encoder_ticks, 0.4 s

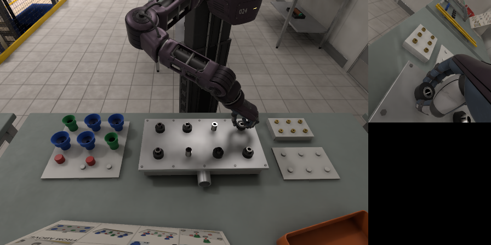R joints 47 74 -66 106 95 -43 -34, 433 -257 86, -1 2 -100, 58 82 1, 27, tips 13 20 104, 20 59 106, 5 59 105, -8 34 55, -18 33 50. Torso joints 741. Base. Camera 706 -670 583, -56 38 -74, 53 85 3
2578,2888,1297,3252,3132,1559,1658,27,13,20,104,20,59,106,5,59,105,-8,34,55,-18,33,50,741,0,0,2048

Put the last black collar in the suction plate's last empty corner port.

2562,2874,1292,3233,3128,1577,1642,25,13,21,105,21,59,105,6,58,104,-8,34,54,-18,33,49,741,0,0,2048
